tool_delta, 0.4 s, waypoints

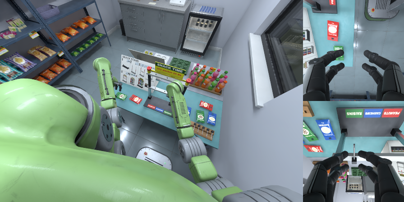R 179 669 446, 20 89 40, -92 2 40, 22, tips 18 -19 147, 18 19 146, -18 19 146, -18 -20 147. L -274 632 457, 0 100 0, -40 0 -92, 45, tips 18 31 146, 18 -30 146, -18 -30 146, -18 30 146. Base. Camera 920, 0 86 51, 100 0 0

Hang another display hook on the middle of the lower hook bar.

R502500491500500500501t500501500i500500500m500499500r500501500 L500498501500499500499t500500500i500500500m500500500r500499500 B499500500
